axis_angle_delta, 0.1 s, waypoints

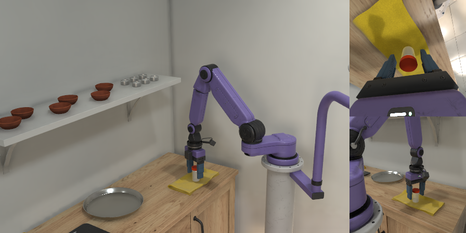R 309 -237 47, 0 0 -100, -40 92 0, 65. Camera 663 1489 896, -15 -94 -31, -99 16 -3

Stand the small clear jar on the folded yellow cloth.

position: 0.0 0.0 0.1; rotation: -0.01 -0.06 -1.00 0.8; gripper: 8.0
